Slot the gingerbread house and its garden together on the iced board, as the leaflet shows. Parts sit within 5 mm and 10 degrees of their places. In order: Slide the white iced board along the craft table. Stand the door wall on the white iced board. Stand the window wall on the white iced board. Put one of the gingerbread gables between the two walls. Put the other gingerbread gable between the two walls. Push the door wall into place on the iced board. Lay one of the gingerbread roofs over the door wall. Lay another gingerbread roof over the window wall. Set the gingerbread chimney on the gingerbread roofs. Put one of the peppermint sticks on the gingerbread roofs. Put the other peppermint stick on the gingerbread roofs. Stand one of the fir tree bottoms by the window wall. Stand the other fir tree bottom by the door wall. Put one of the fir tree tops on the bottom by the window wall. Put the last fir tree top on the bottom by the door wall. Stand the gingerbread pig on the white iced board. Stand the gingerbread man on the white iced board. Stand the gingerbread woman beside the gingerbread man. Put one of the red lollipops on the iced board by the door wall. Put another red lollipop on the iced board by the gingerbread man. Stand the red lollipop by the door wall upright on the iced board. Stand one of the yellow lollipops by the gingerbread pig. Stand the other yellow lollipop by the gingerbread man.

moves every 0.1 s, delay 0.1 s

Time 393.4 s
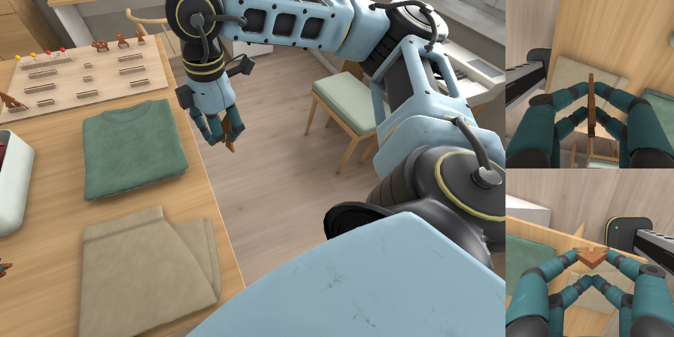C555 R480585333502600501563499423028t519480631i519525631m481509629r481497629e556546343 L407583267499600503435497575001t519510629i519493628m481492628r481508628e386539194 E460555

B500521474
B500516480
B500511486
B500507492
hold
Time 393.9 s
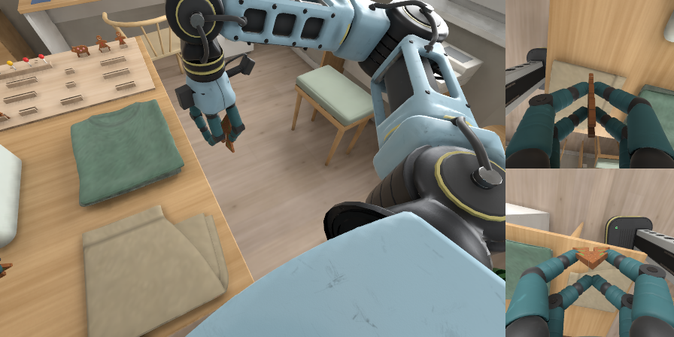C555 R480585333502600501563499423028t519480631i519525631m481509629r481497629e557546341 L407583267499600503435497575001t519510629i519493628m481492628r481508628e385539194 E460555

B499504499
B499510498
B499517496
B498523495
B497528495
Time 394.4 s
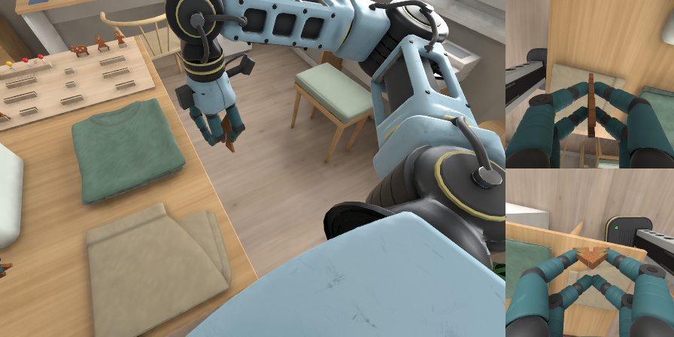C555 R480585333502600501563499423028t519480631i519525631m481509629r481497629e556546341 L407583267498600503435496576001t519510629i519493628m481492628r481508628e384539194 E460555

B497534494
B497539493
B497544491
B497549490
B497554489
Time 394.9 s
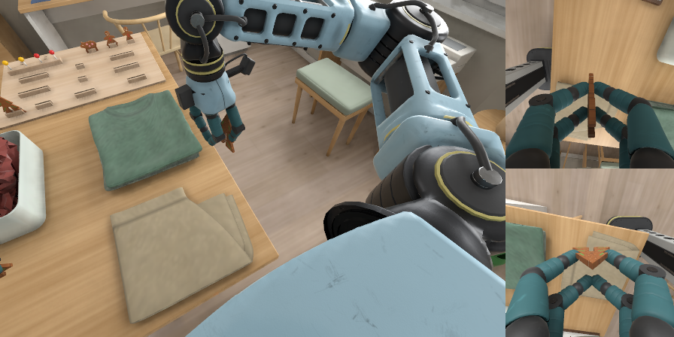C555 R480585333502600501563499423028t519480631i519525631m481509629r481497629e557546342 L407583267498600503435496575001t519510629i519493628m481492628r481508628e385539195 E460555

B496557489
B495561489
B495564488
B496566487
B496568487
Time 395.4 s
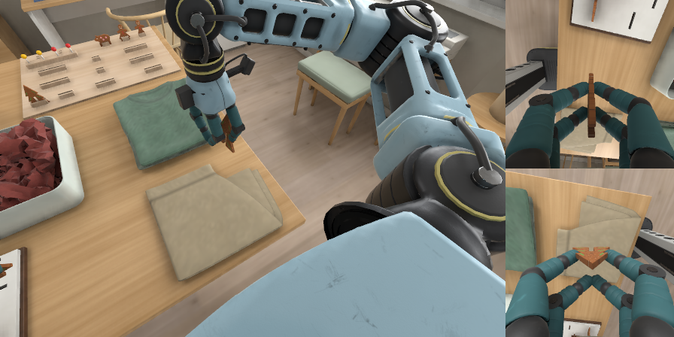C555 R480585333502600501563499423028t519480631i519525631m481509629r481497629e558546343 L407583267498600503435496575001t519510629i519493628m481492628r481508628e386539196 E460555

B495570486
B495571486
B495571486
B495571486
B495570486
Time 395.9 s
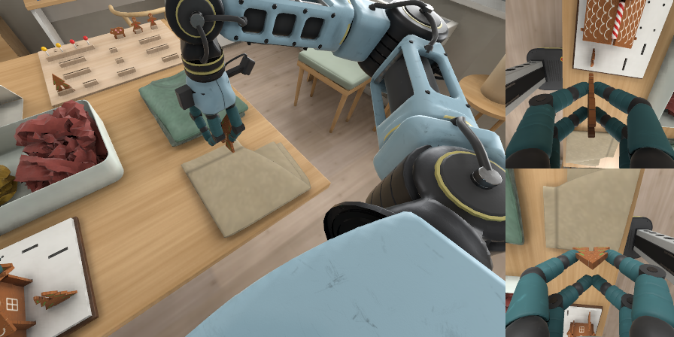C555 R480585333502600501563499423028t519480631i519525631m481509629r481497629e558546344 L407583267498600503435496575001t519510629i519493628m481492628r481508628e387539196 E460555

B495569487
B495567487
B496565488
B496562488
B496559489
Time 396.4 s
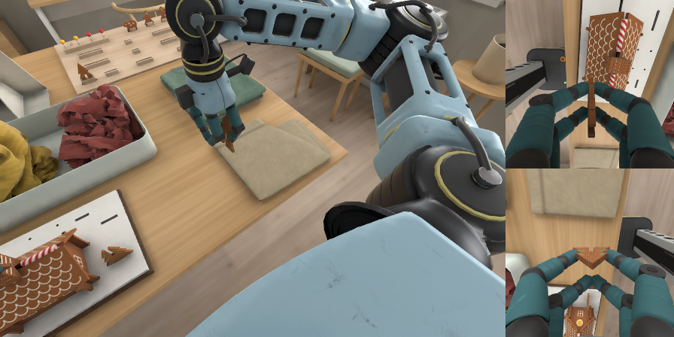C555 R480585333502600501563499423028t519480631i519525631m481509629r481497629e558546344 L407583267499600503435496575001t519510629i519493628m481492628r481508628e387539196 E460555

B496555489
B496551490
B497547491
B497542492
B497536493
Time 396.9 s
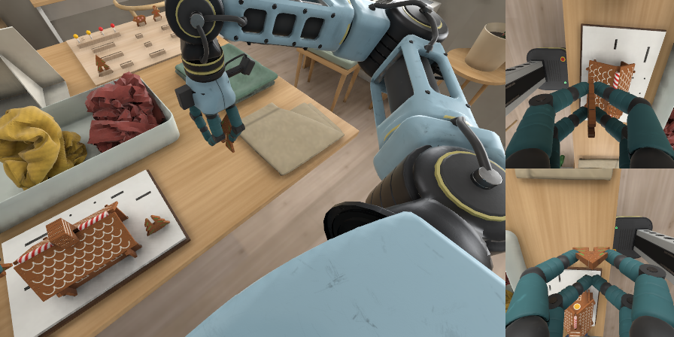C555 R480585333502600501563499423028t519480631i519525631m481509629r481497629e558546343 L407583267499600503435496575001t519510629i519493628m481492628r481508628e386539196 E460555

B498531494
B498525495
B498519496
B499513497
B500507499
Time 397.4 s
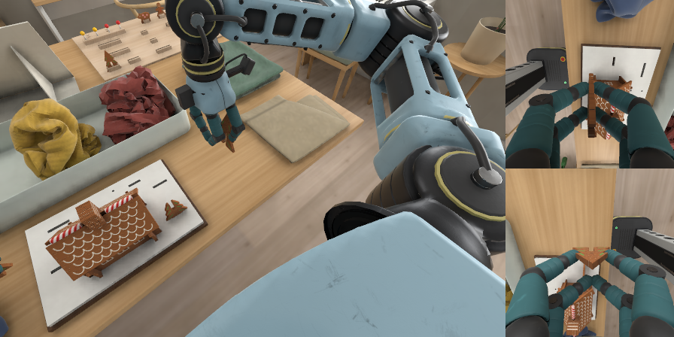C555 R481585333502600501563499423028t519480631i519525631m481509629r481497629e557546342 L407583267499600503434497575001t519510629i519493628m481492628r481508628e385539195 E460555

hold
hold
hold
hold
hold
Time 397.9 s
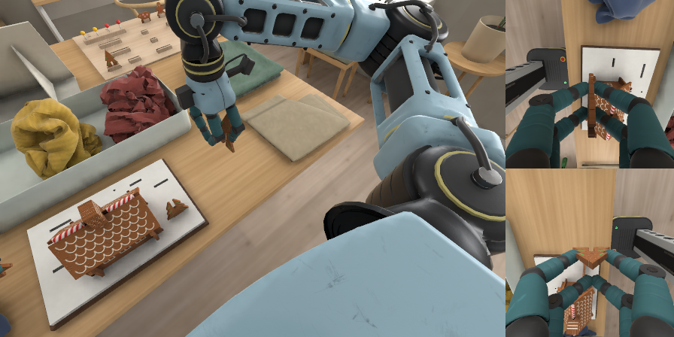C555 R480585333502600501563499423028t519480631i519525631m481509629r481497629e556546340 L407583267498600503435497575001t519510629i519493628m481492628r481508628e384539194 E460555

hold
hold
hold
E503500
E519500
E548500
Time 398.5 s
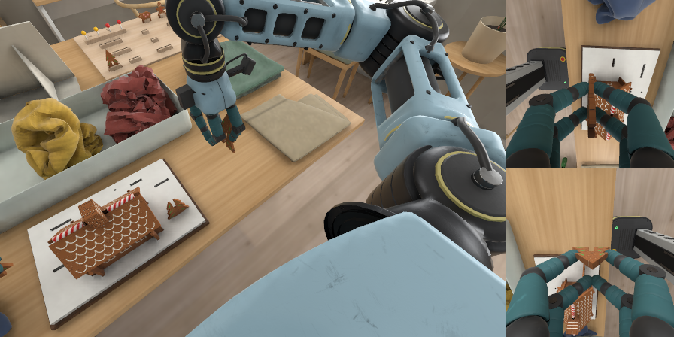C555 R481585333502600501563499422028t519480631i519525631m481509629r481497629e557546340 L407583267498600503435496576001t519510629i519493628m481492628r481508628e384539195 E460555

E582500
E609500
E618500
E609500
E581500
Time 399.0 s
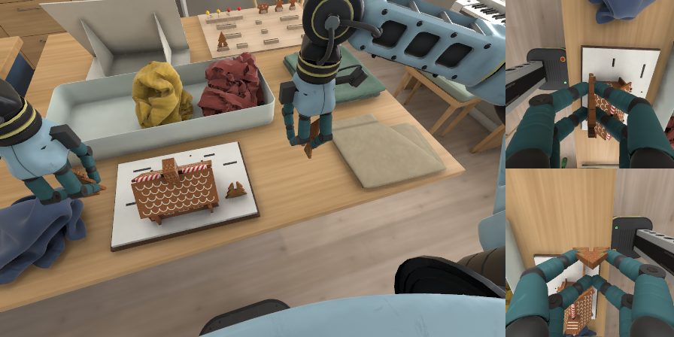C555 R529585331502600500521499402028t519480631i519525631m481509629r481497629e600546303 L433583306500600504477496597001t519510629i519493628m481492628r481508628e379539251 E487555

hold
hold
hold
hold
hold
hold
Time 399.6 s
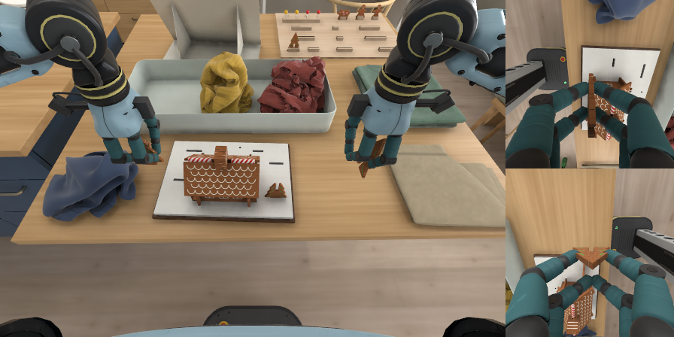C555 R549585322502600499499499400028t519480631i519525631m481509629r481497629e613546279 L451583318501600504498496600001t519510629i519493628m481492628r481508628e386539277 E500555

hold
L499518506505500497500
L497536513511501493500
L495550517515501491500
L493553519517502489500
L493554519517502489500
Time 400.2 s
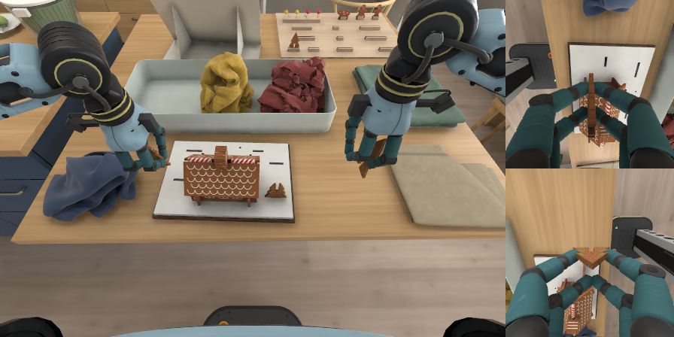C555 R549585322502600499499499400028t519480631i519525631m481509629r481497629e612546279 L450594323508599515498486599001t519510629i519493628m481492628r481508628e383543274 E500555

L494553518517502489500
L496553517516501490500
L497551517515501491500
L497546515
L498539513506501497500e503510505
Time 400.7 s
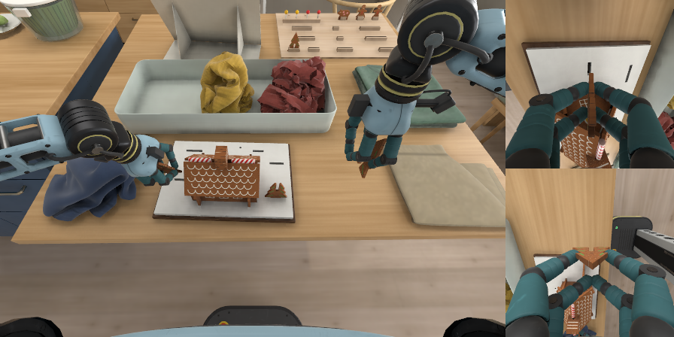C555 R549585322502600499499499400028t519480631i519525631m481509629r481497629e613546279 L448617331522591535497465594001t519510629i519493628m481492628r481508628e379552266 E500555

L499526509e504506507
Le502500505
hold
hold
hold
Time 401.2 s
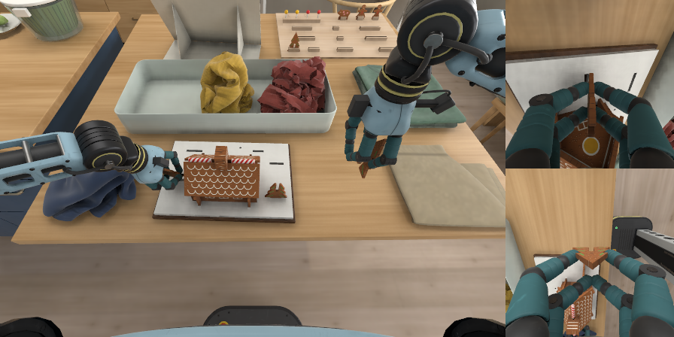C555 R549585322502600499499499400028t519480631i519525631m481509629r481497629e613546279 L448625334524589538497462592001t519510629i519493628m481492628r481508628e380555268 E500555

hold
L500503500
L500505500500499500500
L500507500500499499500
L500507500
L500507499
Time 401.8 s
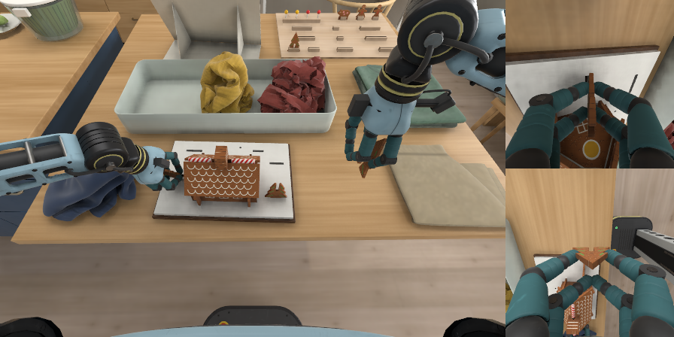C555 R549585322502600499499499400028t519480631i519525631m481509629r481497629e613546279 L448627335524589538496462592001t519510629i519493628m481492628r481508628e380555268 E500555

L500507499
L500505498
L500503497
L500501498497500500500
L500501500492500500500
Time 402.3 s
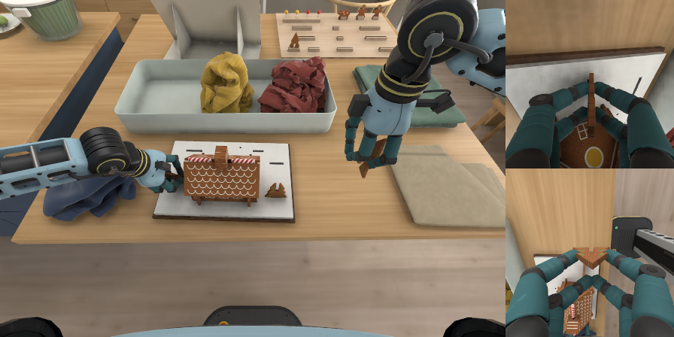C555 R549585322502600499499499400028t519480631i519525631m481509629r481497629e613546279 L447629335525589538496462592001t519510629i519493628m481492628r481508628e380556268 E500555

L499500504486500501500
L498500506482500501500
L497499507479500501500
L497499507479500502500
L500500506484499507500i500514492m500515492r500484491
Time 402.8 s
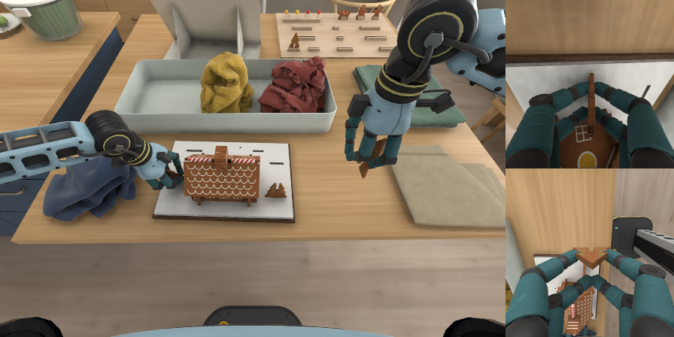C555 R549585322502600499499499400028t519480631i519525631m481509629r481497629e613546279 L447630336524595520496480598001t519510629i519493628m481492628r481508628e384555274 E500555

L502501504490499512500
L505502502496499516500
L505503500499500516500
L504504500501500511500
L502505500501500506500
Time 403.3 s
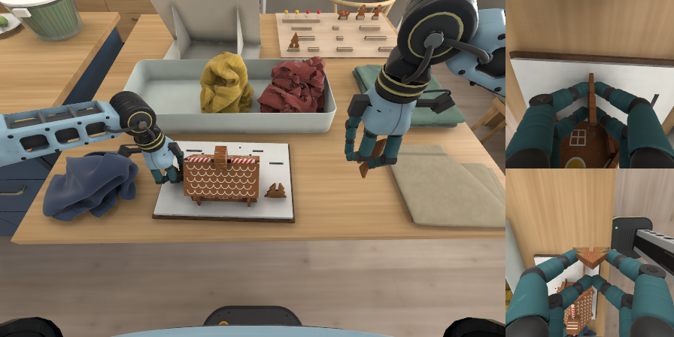C555 R549585322502600499499499400028t519480631i519525631m481509629r481497629e612546279 L448631338509599505496495600001t519510629i519493628m481492628r481508628e392555285 E500555

hold
L500502499
hold
hold
Lt500496499i500507497m500508497r500492497
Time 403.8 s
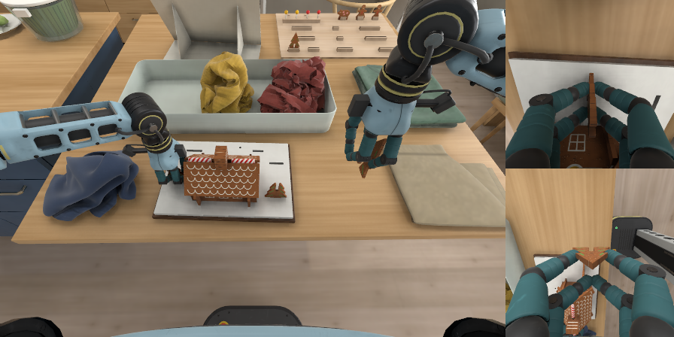C555 R549585322502600499499499400028t519480631i519525631m481509629r481497629e612546279 L449632338503600506497494600001t519510629i519494628m481492628r481508628e394555287 E500555

R499500499500497500500 L499500500t500501500i500500501m500499500r500501500
R495503500501484499500 L500499499t500502500i500498500m500498500r500502500
R490506500502469498500 L500495499t500504500i500496500m500496500r500504500
R486509501502458498500 L500477499t500508501i500490501m500491501r500509501
R485509501503454498500 L500457499t500510502i500488502m500489502r500511502
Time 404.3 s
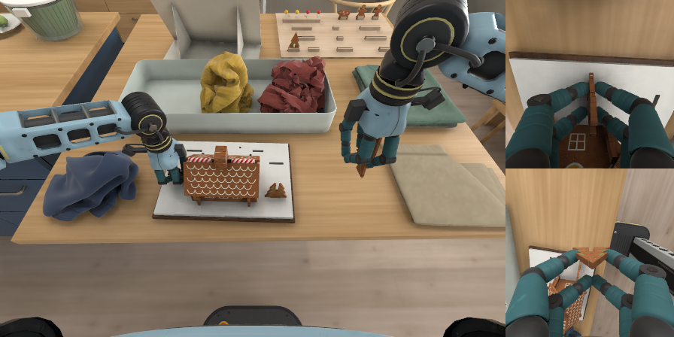C555 R547586322503600501520500402028t519480631i519525631m481509629r481497629e612546280 L449631338503600506497494600007t519514629i519490628m481489629r481511629e394555287 E500555

R485509500503452498500e496504506 L500443497t500507501i500489502e494477495
R486509500503452498500e493503508 L501439493
R486509501503451498500e492502508 L502440485t500501500i500496501m500497501r500503501
R486508502503452498500 L503443477498501501500
R485509501503452498500 L503445469
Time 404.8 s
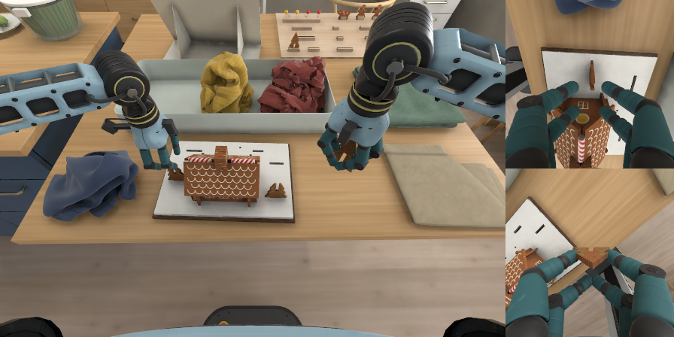C555 R539590322504600507579501439029t519480631i519525631m481509629r481497629e608548284 L449608335503600507497493600027t519522631i519479631m481479631r481521631e391546284 E500555

R485509500503452498500 L503446465m500499500
R486509500503452498500 L503446462498501501500
R486509500503452500500 L502450462497501502500
R487509501503452501500 L501464472
R486510501503451502500 L501481485498500501500
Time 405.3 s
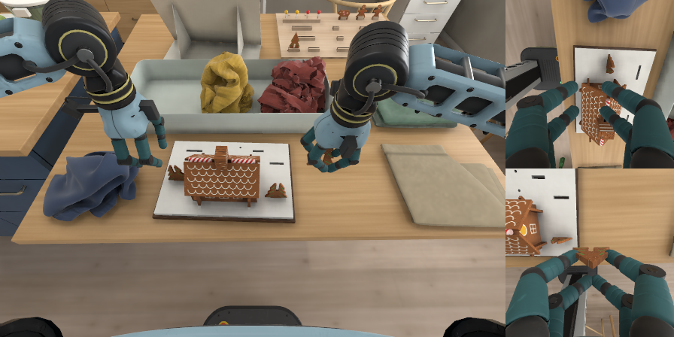C555 R533594321499599512600500505029t519480631i519525631m481509629r481497629e606550287 L450586321502600505498495600028t519522631i519478631m481478631r481522631e387539278 E500555

R487510502503451503500
R486510503503451503500
R485511503503452503500
R484512503503452503500e495506504
R483513502503452503500e492506506
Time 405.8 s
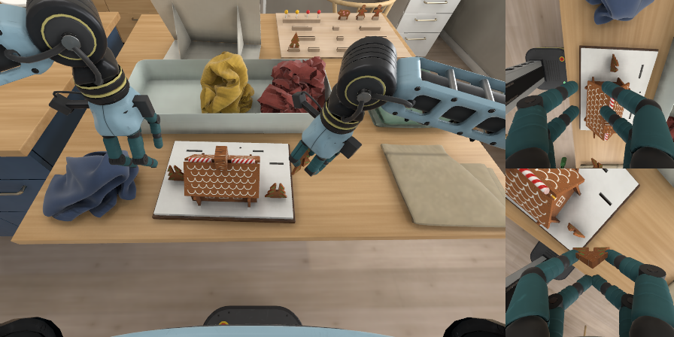C555 R527599321487599511572502569029t519480631i519525631m481509629r481497629e605553287 L450583319501600504498496600028t519522631i519478631m481478631r481522631e386538277 E500555

R483513502503452503500e493505506
R486514502503453503500
R488516502502457503500
R490519501501470502500
R490522500501484501500
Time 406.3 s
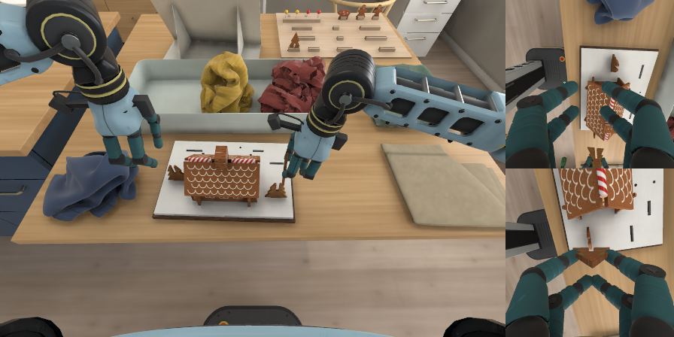C555 R522605321479598502514501599029t519480631i519525631m481509629r481497629e602556289 L450583319501600504498496600028t519522631i519478631m481478631r481522631e386538277 E500555

R493517499
hold
hold
R500500499
hold
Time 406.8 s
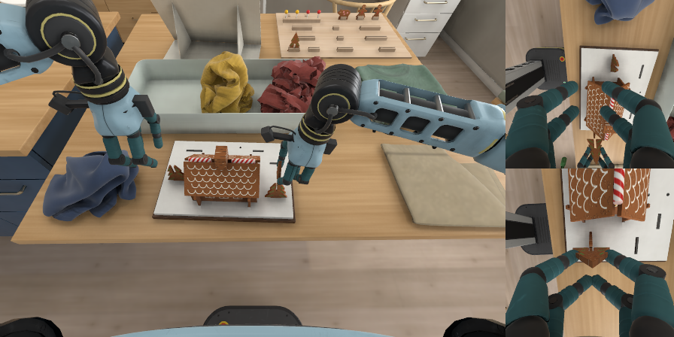C555 R520610321478598501505501600029t519480631i519525631m481509629r481497629e600559291 L450583319501600504498496600028t519522631i519478631m481478631r481522631e386538277 E500555

hold
R501501499500500501500
R501503498500500502500
R502504498501500502500
R502505499501500502500
R502508499
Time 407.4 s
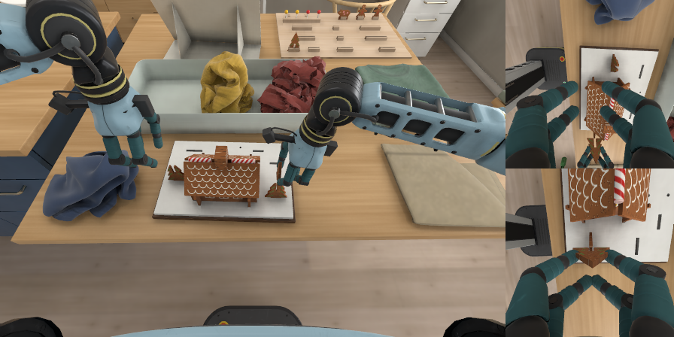C555 R521612321476597501505500600029t519480631i519525631m481509629r481497629e601559290 L450583319501600504498496600028t519522631i519478631m481478631r481522631e386538277 E500555

R501513499
R501519499
R501523500
R500518499
R500510499
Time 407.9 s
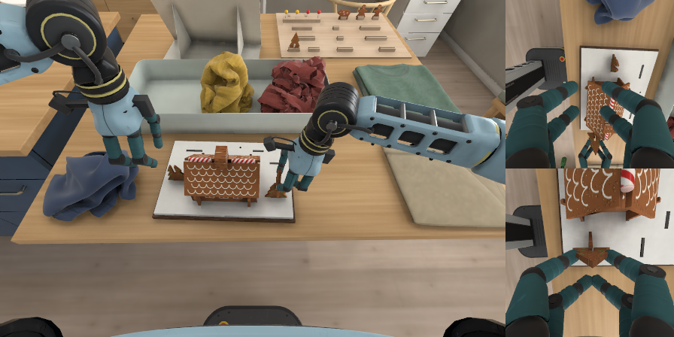C555 R521619321476597501505500600029t519480631i519525631m481509629r481497629e602562289 L450583319501600504498496600028t519522631i519478631m481478631r481522631e386538277 E500555

hold
hold
hold
R501501499
R501502498
R500503498
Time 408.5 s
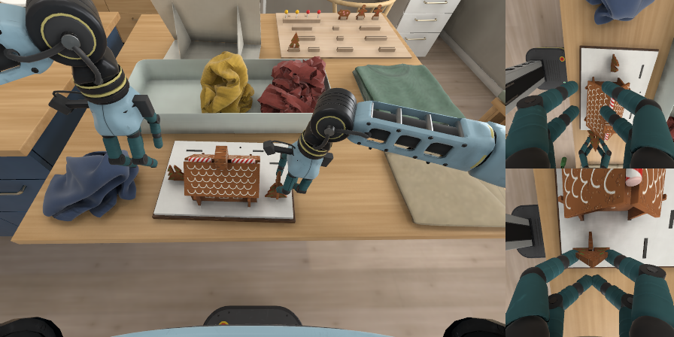C555 R521620321476597501505500600029t519480631i519525631m481509629r481497629e601563289 L450583319501600504498496600028t519522631i519478631m481478631r481522631e386538277 E500555

R500503498
R500504499
R500504499
R500504499
R500504499
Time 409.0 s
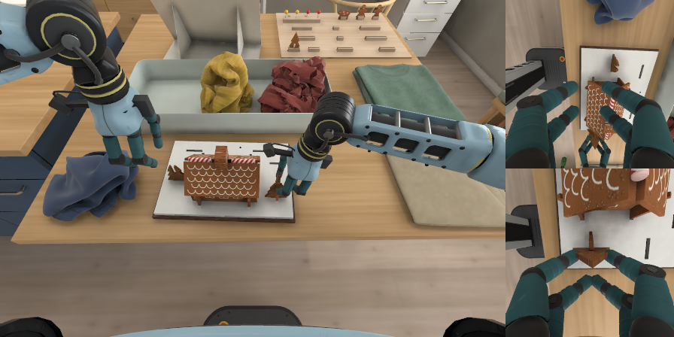C555 R521622321476597501505500600029t519480631i519525631m481509629r481497629e601564289 L450583319501600504498496600028t519522631i519478631m481478631r481522631e386538277 E500555

hold
hold
hold
hold
R500510499
R500519498
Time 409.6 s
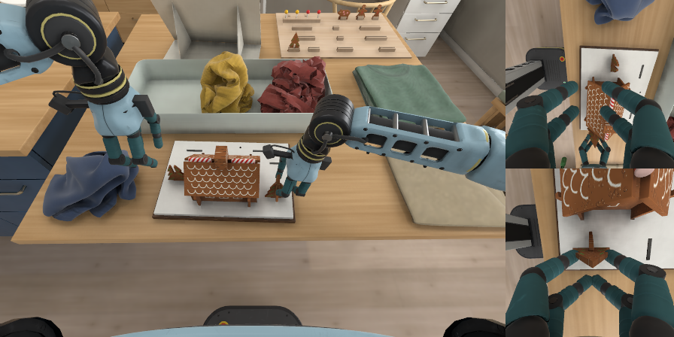C555 R521623321476597501505500600029t519480631i519525631m481509629r481497629e601564289 L450583319501600504498496600028t519522631i519478631m481478631r481522631e386538277 E500555

R500521498
R500515498t500505499i500489497m500493497r500507497
Rt500502500i500496499m500498499r500502499
R500502499t500499500i500501500m500501500r500499500
Rt500497500i500503500m500503500r500497500
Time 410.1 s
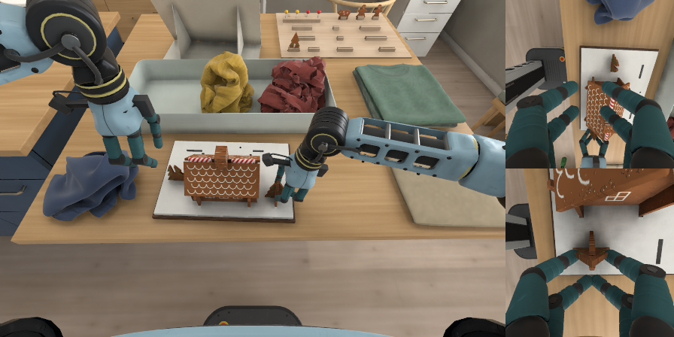C555 R521630321476597501505500600029t519480631i519525631m481509629r481497629e601567288 L450583319501600504498496600028t519522631i519478631m481478631r481522631e386538277 E500555

Rt500495500i500505500m500505500r500495500
Rt500490500i500511500m500516501r500479501
Rt500493500i500508500m500516501r500479502
Rt500497500i500502500m500513501r500482501
Rt500501500i500495500
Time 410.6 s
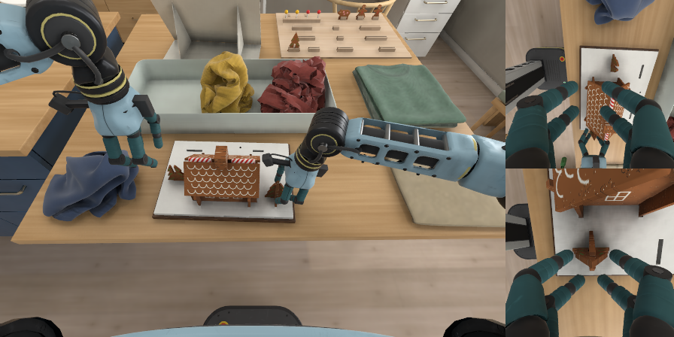C555 R521630321476597501505500600047t519471631i519534631m481521630r481482630e601567288 L450583319501600504498496600028t519522631i519478631m481478631r481522631e386538277 E500555

Ri500494500
Rm500502500r500498500
R501498499
R501494499
R500479499
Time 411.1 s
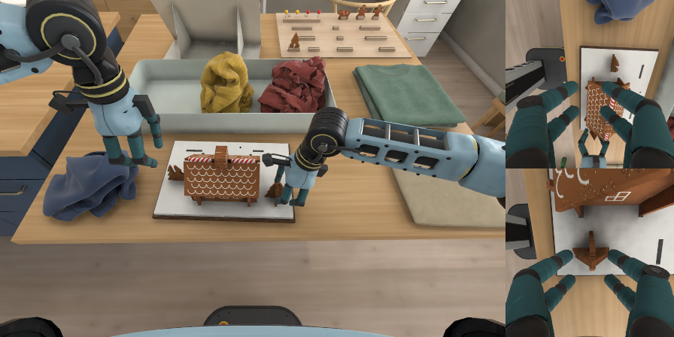C555 R521630321476597501505500600041t519472631i519529631m481528631r481472631e601567288 L450583319501600504498496600028t519522631i519478631m481478631r481522631e386538277 E500555

R500463498500502500500t500501500i500499500m500499500r500501500
R502458498499510500500r500500501
R506462498499520499500
R510468497498532498500t500504499i500494499m500494499r500506499
R513471495497541498500t500502500i500497500m500498500r500502500
